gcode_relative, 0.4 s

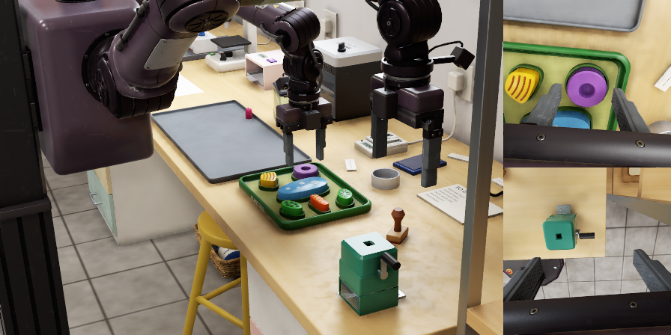R 380 -483 263, 0 0 -100, 0 -100 0, 110. L 506 50 56, 0 1 -100, 100 -4 0, 61. Base. Camera -243 -1351 713, 37 84 -39, 91 -42 -4

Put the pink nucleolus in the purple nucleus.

T2 G91 G1 X2.6 Y39.2 Z13.9 A0.0 B0.5 C6.0 S36.0
